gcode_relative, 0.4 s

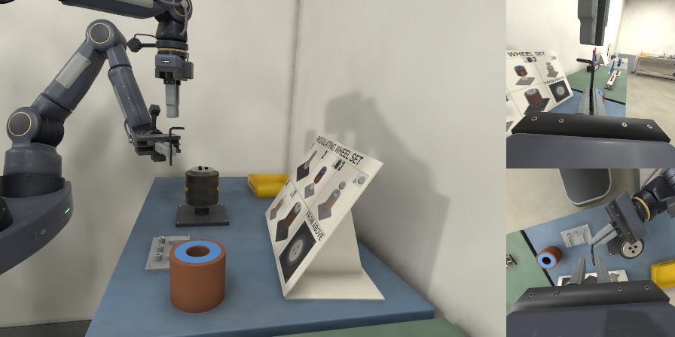R 473 -70 321, -1 0 -100, 18 98 0, 18. L 463 -57 227, 38 -92 -3, -92 -38 -1, 4. Base. Camera 520 -819 363, 19 96 -23, 98 -19 4

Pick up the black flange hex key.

T1 G91 G1 X-1.0 Y4.7 Z-2.1 A-0.5 B-0.2 C2.1 S18.5
T2 G91 G1 X0.1 Y0.1 Z2.6 A-1.4 B-0.1 C0.1 S0.0
